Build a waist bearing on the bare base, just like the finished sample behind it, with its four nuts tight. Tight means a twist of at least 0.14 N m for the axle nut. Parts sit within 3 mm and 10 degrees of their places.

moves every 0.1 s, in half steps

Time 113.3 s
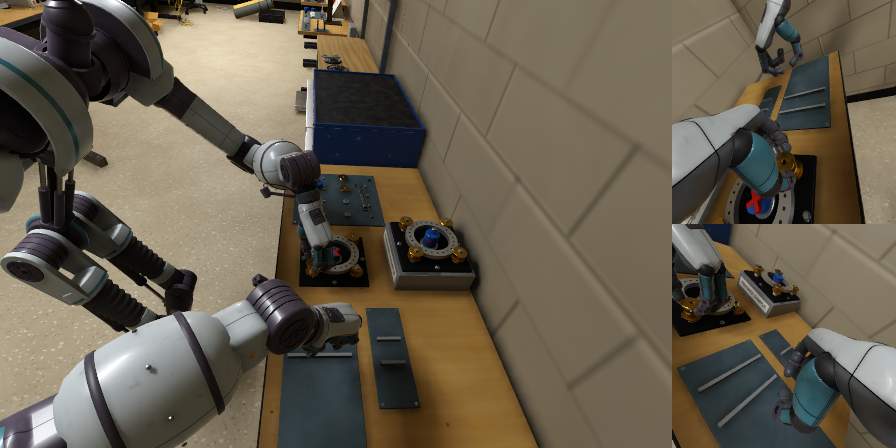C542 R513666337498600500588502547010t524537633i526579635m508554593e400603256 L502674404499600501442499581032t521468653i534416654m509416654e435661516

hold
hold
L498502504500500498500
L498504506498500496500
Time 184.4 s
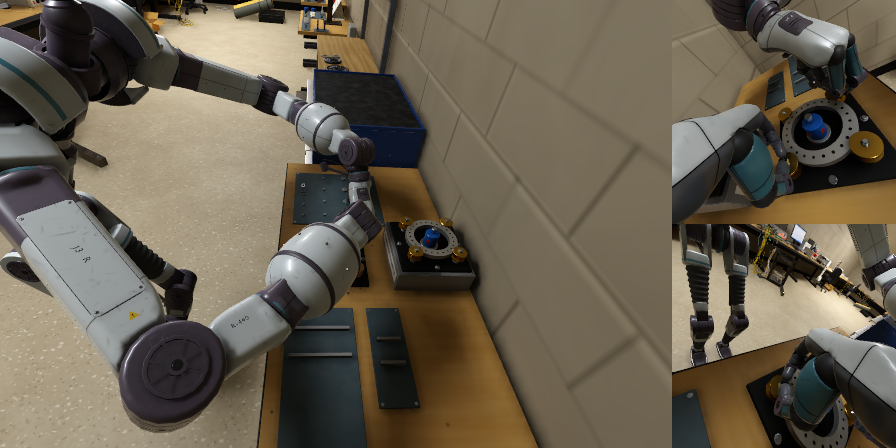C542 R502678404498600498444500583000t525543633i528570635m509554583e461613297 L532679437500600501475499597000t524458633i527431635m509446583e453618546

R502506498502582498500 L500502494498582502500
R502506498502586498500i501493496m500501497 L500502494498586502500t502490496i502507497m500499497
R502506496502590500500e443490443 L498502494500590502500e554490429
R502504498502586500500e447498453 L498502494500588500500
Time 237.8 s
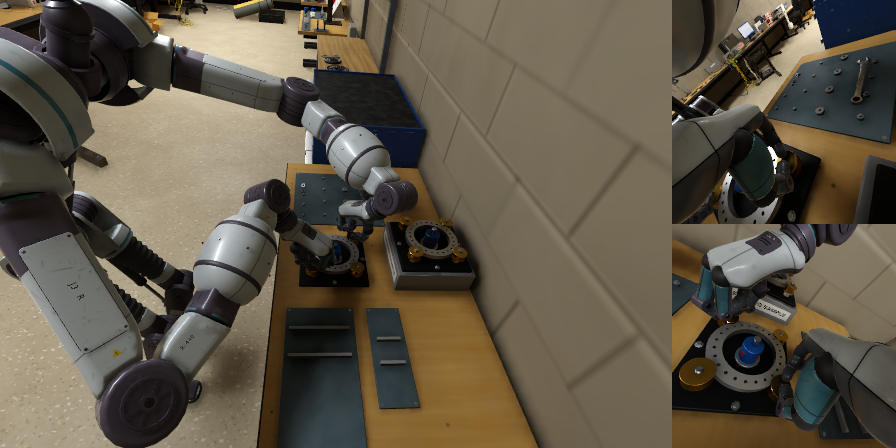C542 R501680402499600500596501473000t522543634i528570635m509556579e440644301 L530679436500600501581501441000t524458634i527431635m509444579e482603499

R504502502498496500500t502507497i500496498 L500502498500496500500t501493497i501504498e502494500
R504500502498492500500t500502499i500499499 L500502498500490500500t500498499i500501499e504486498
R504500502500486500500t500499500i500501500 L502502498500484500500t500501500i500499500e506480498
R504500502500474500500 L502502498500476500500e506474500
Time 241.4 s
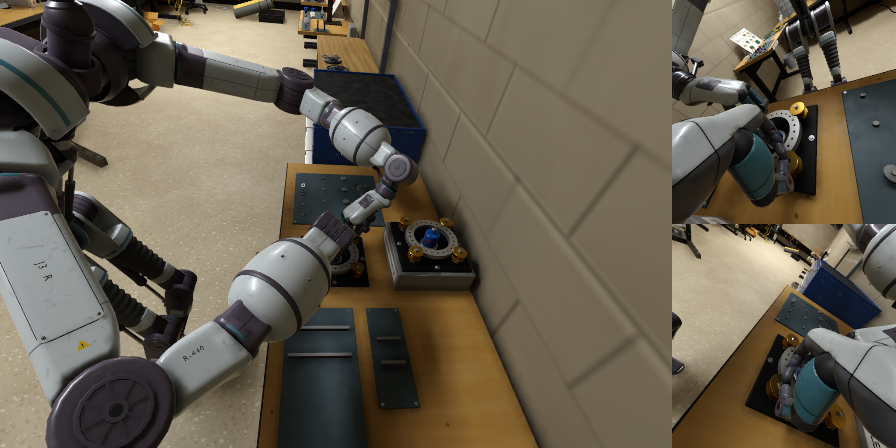C542 R503680404498600498507502600000t523543633i528569635m509554589e449613285 L532680436500600501584500554000t524457634i528431636m509446590e477602518

R498502498502580496500m500500497e442528468 L496500502500552500500t505469481i505526481m500500496
R498502498502576498500t502512495i501491495m500500497 L494500500500564500500m500500496
R498502498502578498500i502491495 L494502500502556500500t505469480m500500496
R498502500500578498500t504513494 L496502500502542500500m500500496
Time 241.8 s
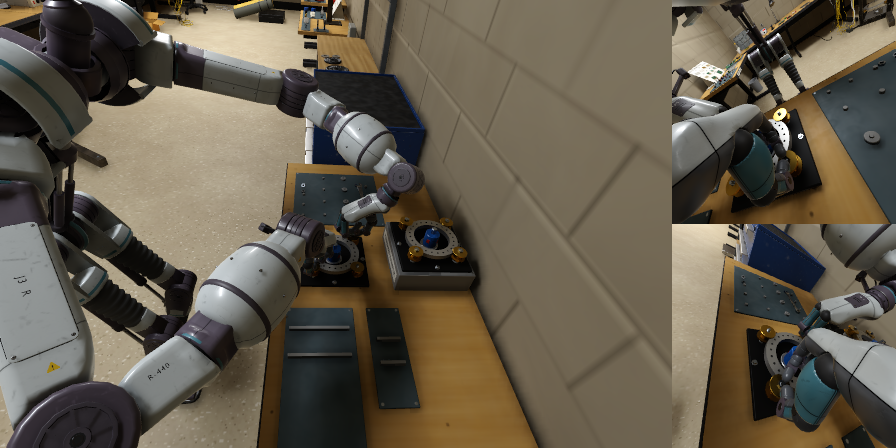C542 R503680402497600500558502581000t521543633i527569635m509555586e440618280 L531679436500600500598500518000t525457634i527430636m509446585e480600509

R496502500500578498500t505514493i502490494m500500499 L496502502502534500500
R496502502498586498500 L496502502500534502500m500500496
R496502502498596496500t507515493i502489494m500500499 L496502504500538502500e509488477
R494500504498604496500t506514493i502489494 L496502504500540500500m500499497
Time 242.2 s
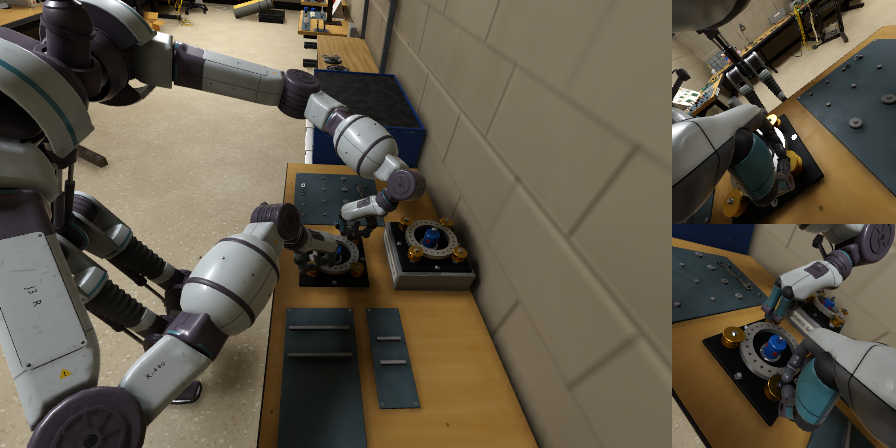C542 R503680401498600500595502532000t519545633i528567634m509555585e436629284 L531679436500600500600500492000t526456634i527430636m509446581e482598504

R492500506498606498500t506515493i502489494m500500499e521590589 L496502504502542500500
R489498509496604498500t507514494i502488494e538578600 L496504504502542500500e511476477
R491498512494570498500e538544576 L496504504500546500500m500499499e513460477
R493496512494530498500t507510496i502488494m500500499 L496504504500548500500
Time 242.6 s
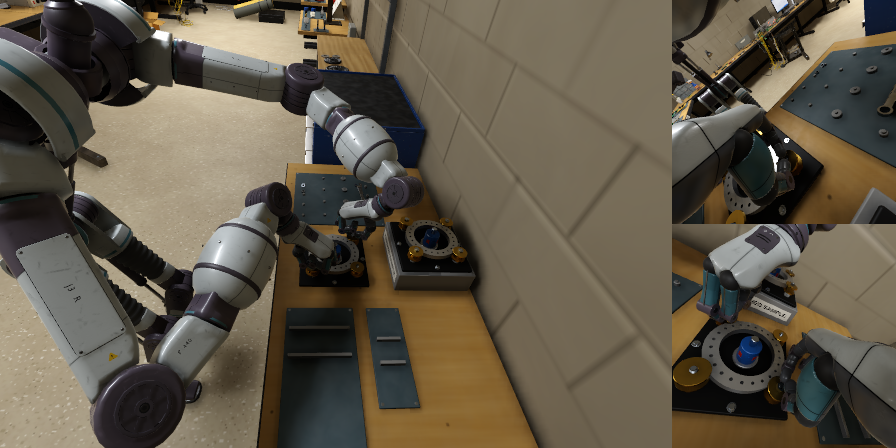C542 R502680400499600501596502473000t519553630i531565634m509555585e440643299 L530679436500600500593500462000t526456635i527430636m509445579e485593500

R495498512496506500500t507511495i500487493 L496504504500550500500
Rt507511494i500486492 L496504504500548500500e507482488
Rt508512493i502484491 L498504506500532500500
Rt509513493m500500499 L498504506502514500500
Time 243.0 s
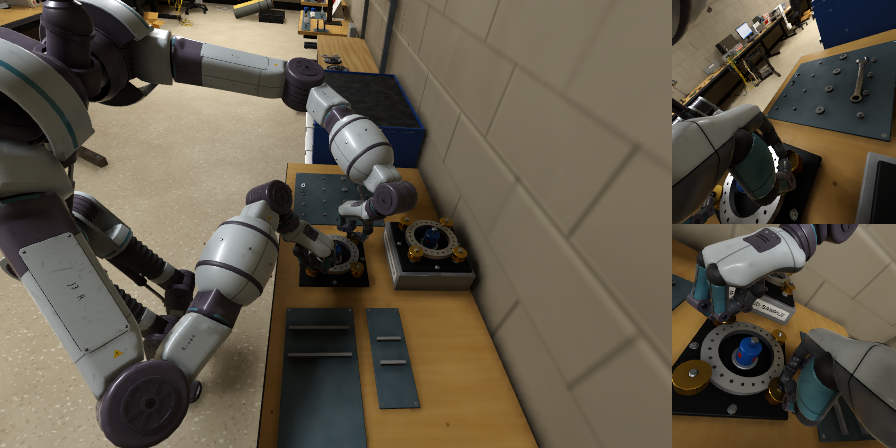C542 R503680401499600500596501472000t517554631i528564634m509554584e441643301 L530679436500600500580500440000t528457635i527430637m509444579e486589498

Ri503484490 L500504504
Rt510515492i504483490 L500504504500502500500
Rt510516491i504482489 Lt500475484i505523484
Ri504482488 Lt500490495i502510495
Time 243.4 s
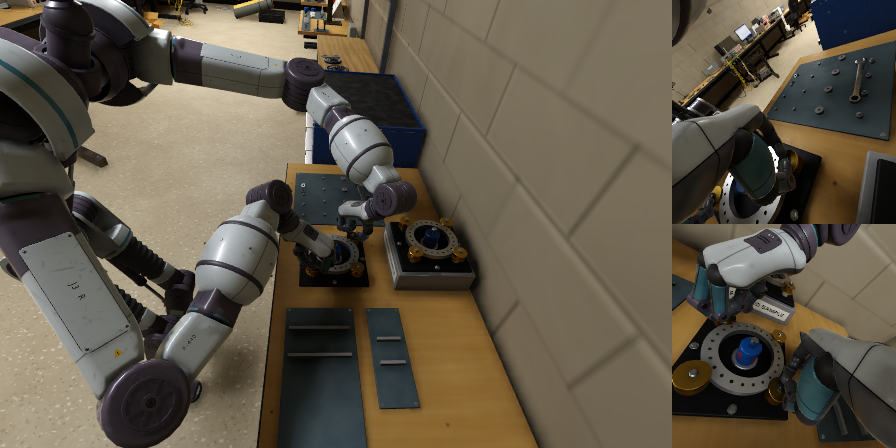C542 R503680401499600500596501472000t517554631i528564635m509554583e441643301 L530679436500600501579501439000t528457635i527430637m509444579e486589498

Rt510517490i504481487m500501499 Lt500501500i500499500
Ri504480487
Rt510518489 Lt500501500
Ri504479486 L500502504t500502500i499498500
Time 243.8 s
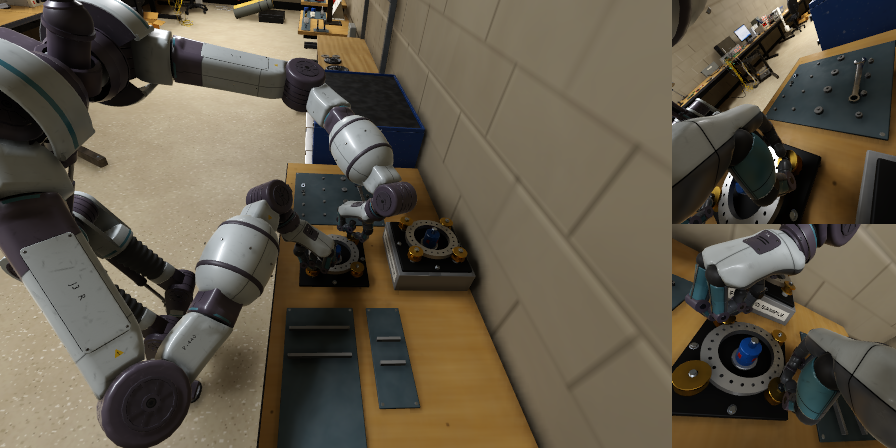C542 R503680401499600500596501472000t518555632i528564635m509555582e441643301 L530680436500600501579501439001t528458634i527429637m509444579e486589498

Rt510519488i504479485m500500499 Lt500503500i499497500
Lt499507500i499492500m500501503
Rt511520487i505478484 Lt498506499i499494499m500500507
Lt498502499m500500507
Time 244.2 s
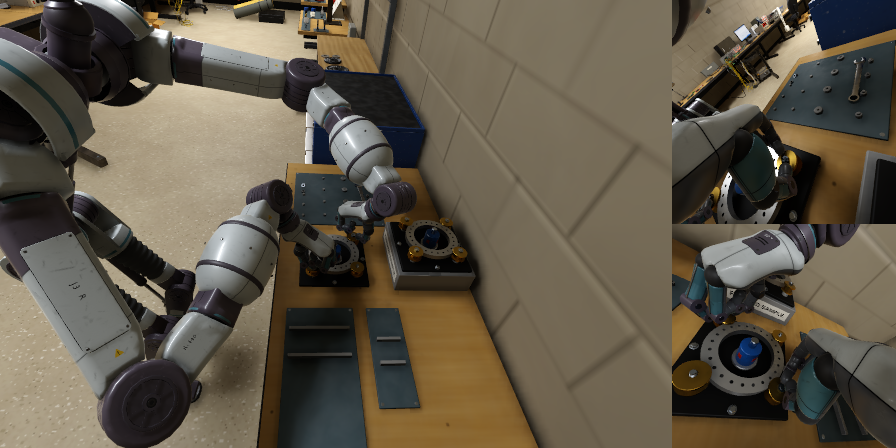C542 R503680401499600500596501472000t517555632i528564635m509555581e441643301 L530680436500600501579501439010t526464634i526422636m509445584e486589498

Rt511521486i505477483m500500499 Lt498498499m500500508
L500498502500492500500m500500506
Ri505476482 L500496502500480500500t499498500m500501506
Rt511522485 L500492502500458500500
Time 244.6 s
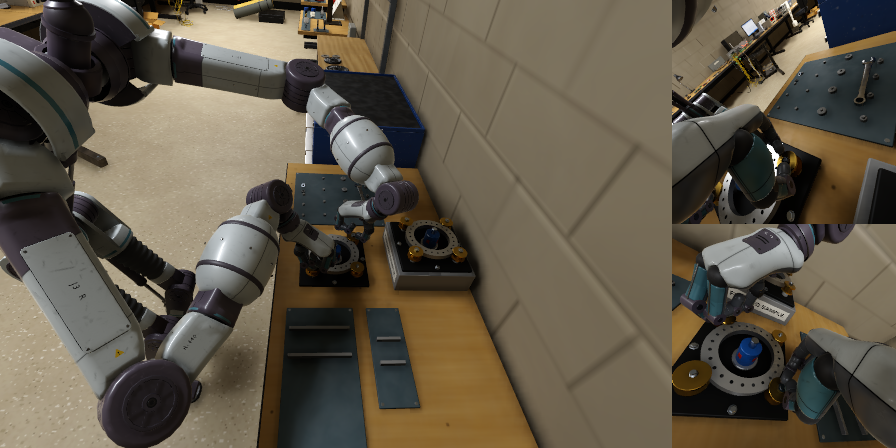C542 R503680401499600500596501472000t517555632i528564635m509555580e441643301 L530679436500600501585501447007t525461633i526422636m509445592e486590498

L498486504500440500500i500501500e492510526
Rt511522484i505475481m500500499 L493476522500422500500e484506559
Rt512523484 L485464543498412500500e472500597
Ri506474480 L476464563498406500500e456500628
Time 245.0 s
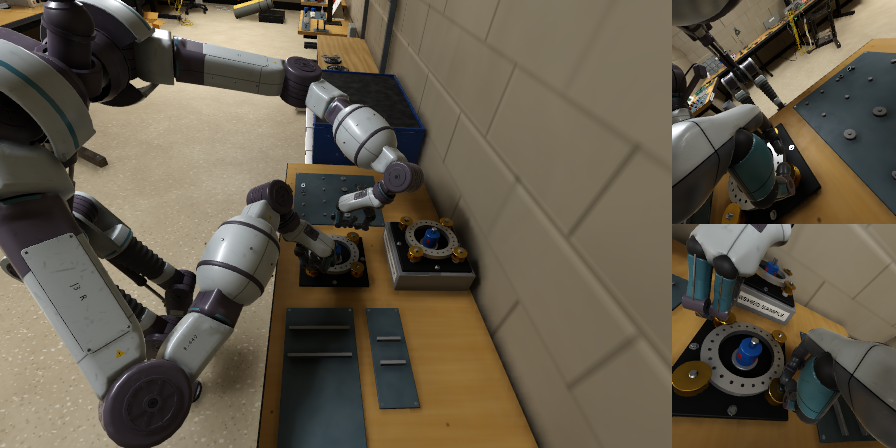C542 R503680401499600500596501472000t517556632i529563635m509555580e441643301 L528674441500600502600500500006t524461634i526423636m509446593e483591509

Rt512524483 L472470572498404500500e443500643
Ri506474479 L469480578498404502500e431504648
Rm500500499 L471482578496404500500e417500649
R492500508 L471482576496404500500e405496645
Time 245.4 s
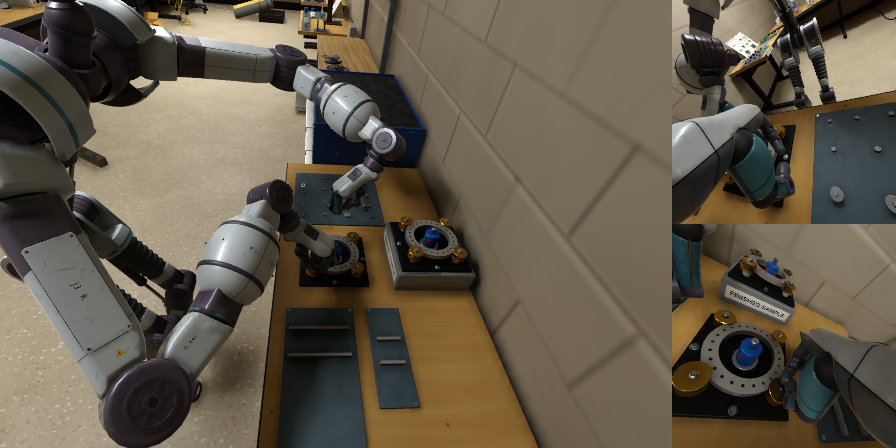C542 R503680401499600500596501472000t517556632i528563635m509555579e441643301 L523670456501600502578498563006t524461634i526423636m509446593e470591538

L469484576496404500500e396492638
L467486576496404500500e388488630
L469486576496404500500e381482621
L469488576496404500500e377476609
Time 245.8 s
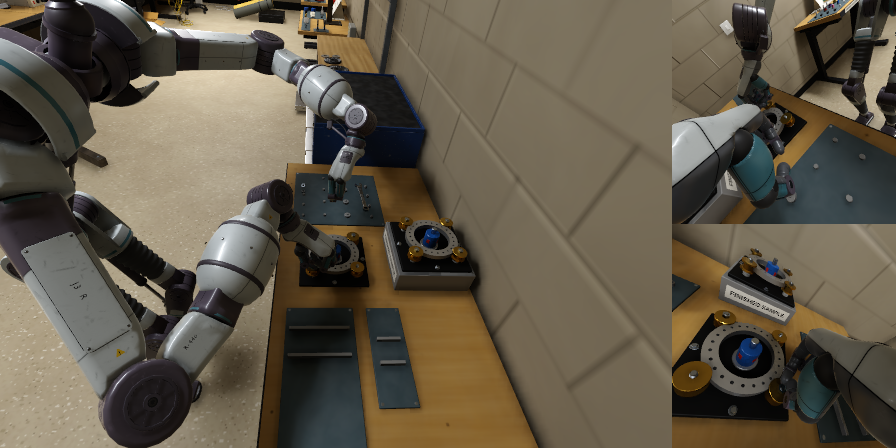C542 R503680401499600500596501472000t517556632i528563635m509555579e441643301 L517667471499600502521498598006t524461634i526423636m509446593e448587564

L469490576498406500500e376474597
L470490572498410498500e381470581
L472492568498414498500e390468568
L474492565498418498500
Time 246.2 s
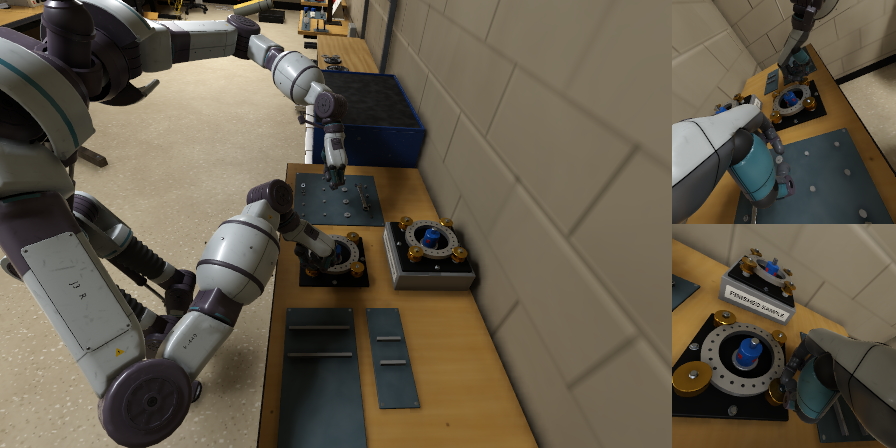C542 R503680401499600500596501472000t517556632i528563635m509555579e441643301 L512665486499600502459498591006t524461634i526423636m509446593e425581580

L474496559498424498500
L475496557498428498500
L475498557500430498500e418516529
L477502557500430498500e427526522
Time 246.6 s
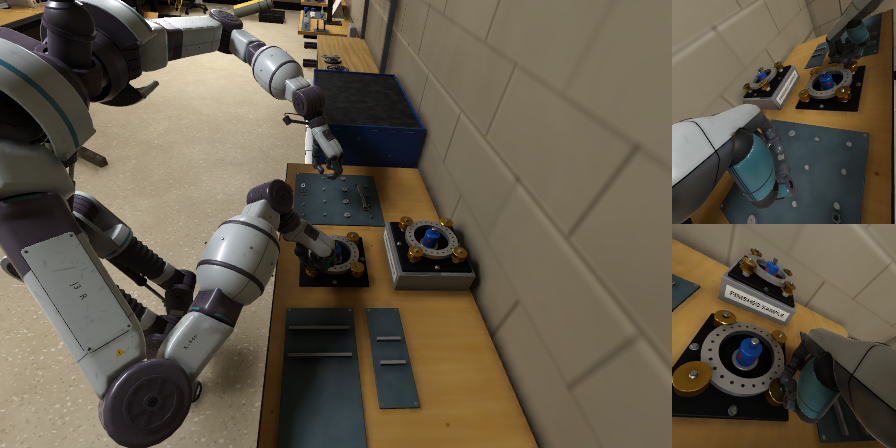C542 R503680401499600500596501472000t517556632i528563635m509555579e441643301 L507665497498600500419499559006t524461634i526423636m509446593e408580588

L481506547500442498500
L488506531500462496500
L493506516502482498500
hold
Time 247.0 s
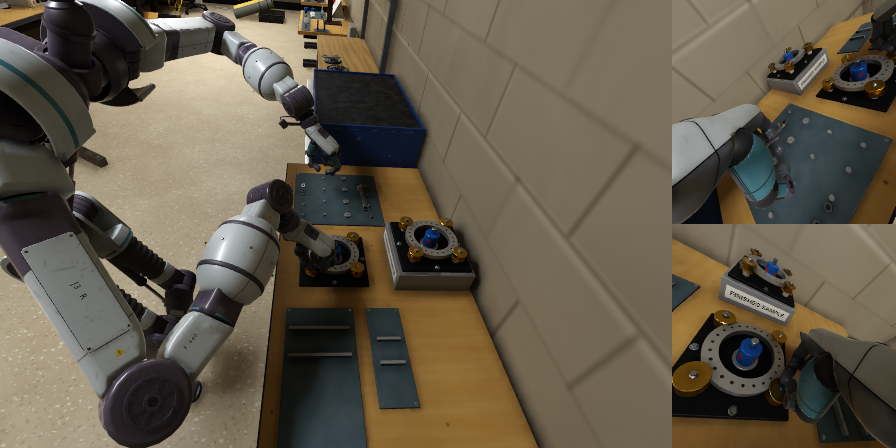C542 R503680401499600500596501472000t517556632i528563635m509555579e441643301 L505666503499600500407499538006t524461634i526423636m509446593e400582590

hold
hold
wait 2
L496498502
hold
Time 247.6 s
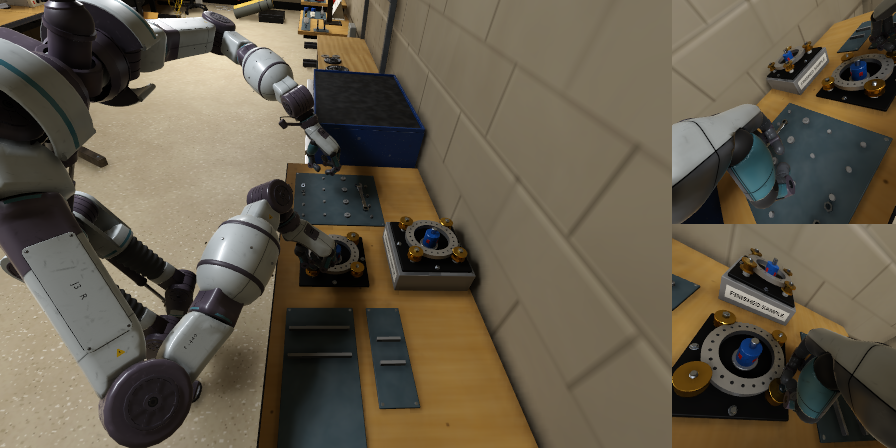C542 R503680401499600500596501472000t517556632i528563635m509555579e441643301 L505666503499600501408499538006t524461634i526423636m509446593e400582590

hold
L498500502
hold
R492500508t512521484i506476481m500500501
R489500509t509508493i502489491m500499505
R489500511t505490500i499508499m499501509
Rt504481502i497516500m499499512
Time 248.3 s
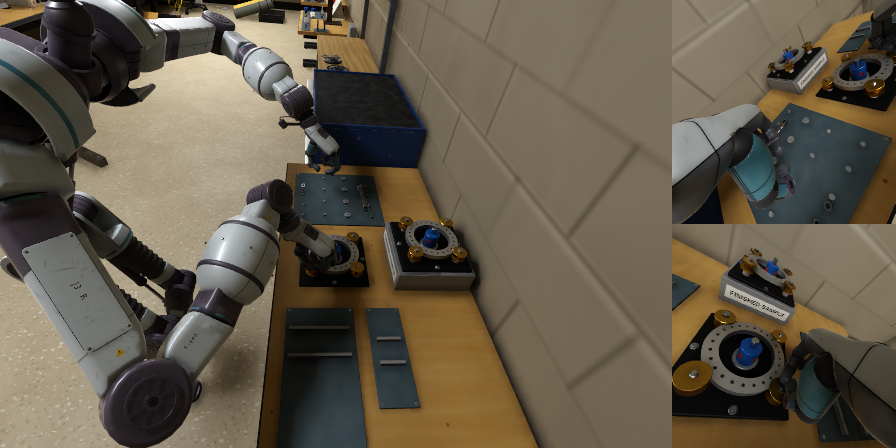C542 R503680401498600499596501472000t517556630i529565634m509555583e441643301 L504666502499600501408499538006t524461634i526423636m509446593e400582590

Rt505481504i498515502
R495496512t507481504i498510502m500500503
R498496508t508487503m500500502
R502494502t505495501 L502502500500498500500
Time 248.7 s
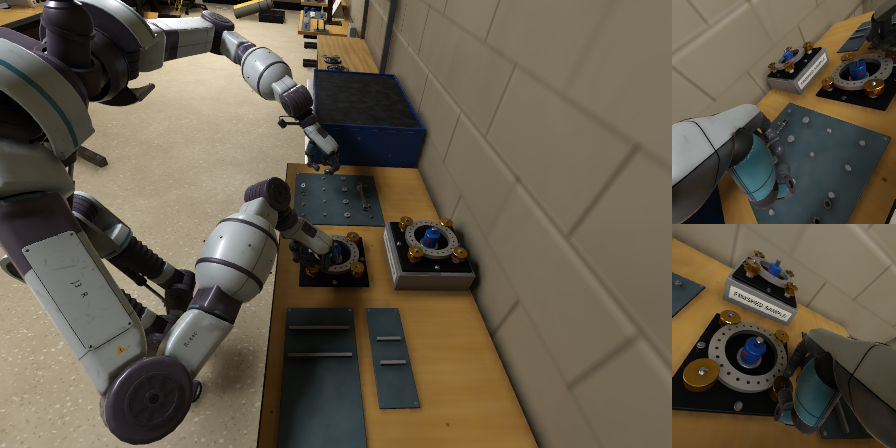C542 R501679403499600500596501472012t523535633i526579635m508555591e441644302 L504666503500600501407499538006t524461634i526423636m509446593e400582590

R502490498500480500500t502501500
R502488498500436500500t499504500e488444433
R502488498500402500500t499503499e478414403
R500494498502390500500e474406402
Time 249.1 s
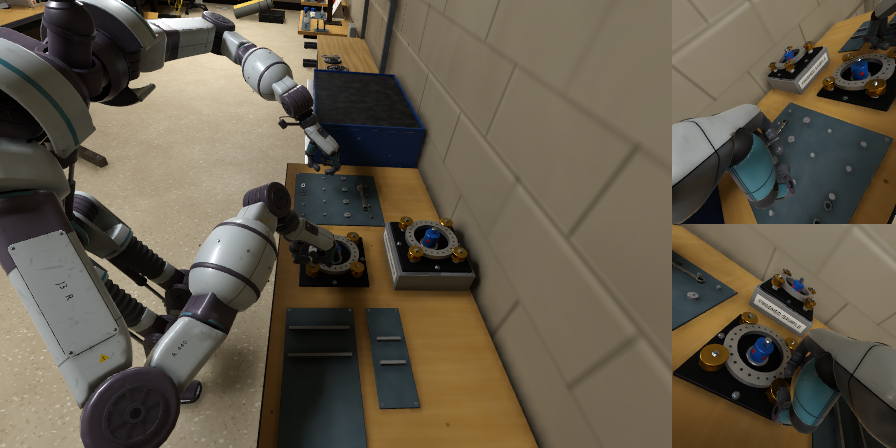C542 R502677403499600498599502510010t524536634i526579635m508554593e440635292 L504666503500600501407499537006t524461634i526423636m509446593e400582590

R502498500504394502500
R502500500506404502500 L500502502
R504496502506410502500
R502498500504416502500
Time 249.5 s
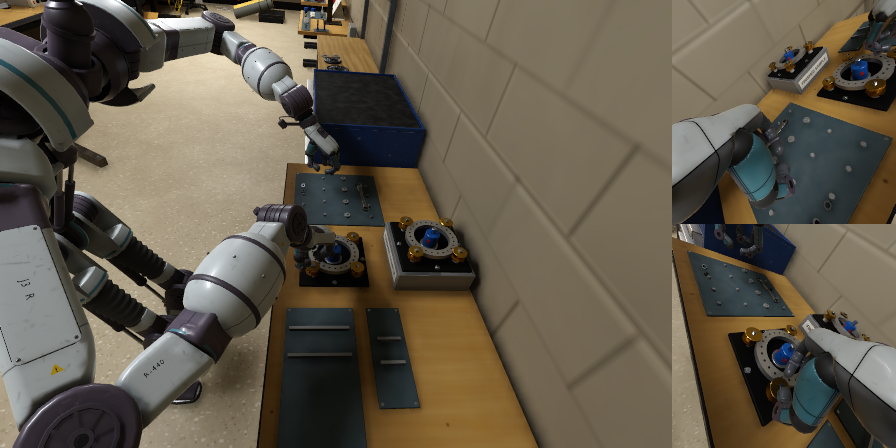C542 R502677403499600498570503572010t524537633i526579635m508554593e439620280 L504666503500600501407499537006t524461634i526423636m509446593e400582590

R504498500504420502500
R502500500504424502500
R502500500504422502500
R502498502502420502500
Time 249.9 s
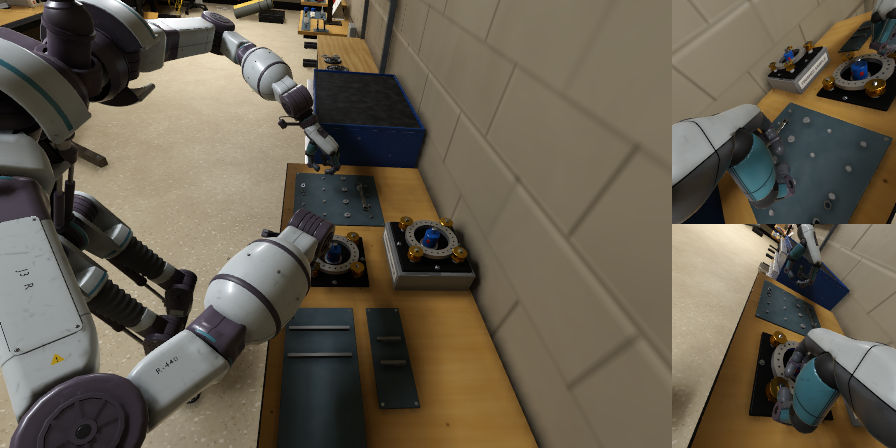C542 R502677403500600499521501598010t524537633i526579635m508554593e444613281 L504666503500600501407499537006t524461634i526423636m509446593e400582590

R502500504502418502500
R500500504500410504500e559500554
R500500502500400504500
R500498504500390502500
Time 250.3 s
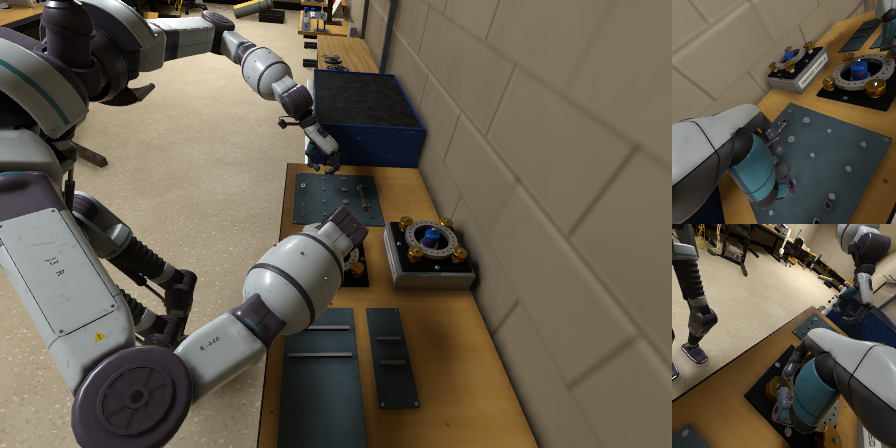C542 R502677404500600500459500591010t524537633i526579635m508554593e455613291 L504666503500600501407499537006t524461634i526423636m509446593e400582590

R498500504500388502500e577500589
R498500502498418502500
R500502502496460502500
R498508500
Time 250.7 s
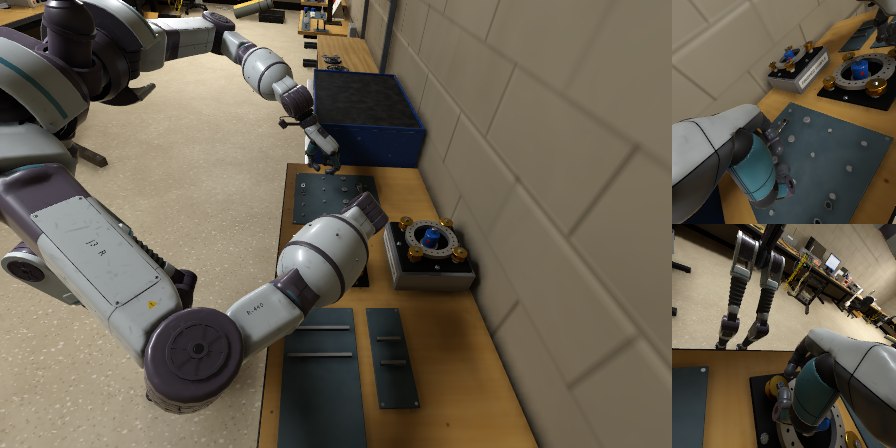C542 R502677404499600500417499555010t524537633i526579635m508554593e465614303 L504666503500600501407499537006t524461634i526423636m509446593e400582590

R500508498
R500508498
R500510500
R500508502
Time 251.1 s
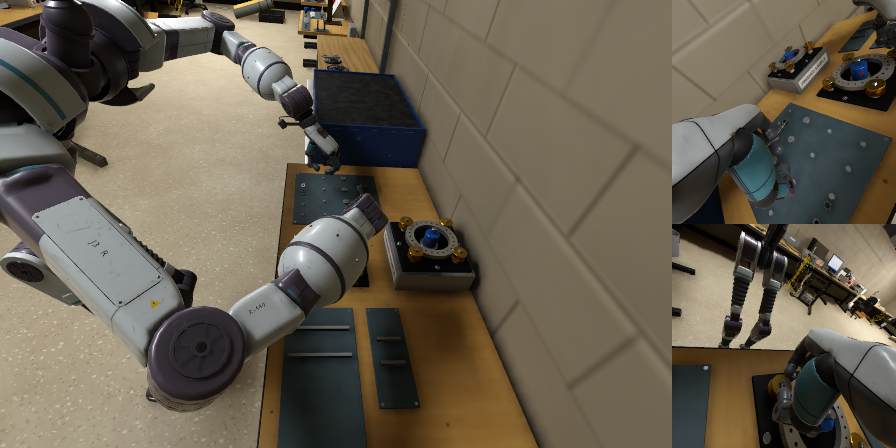C542 R502679404499600499416500555010t524537633i526579635m508554593e465614304 L504666503500600501407499537006t524461634i526423636m509446593e400582590

hold
R500502500
hold
hold
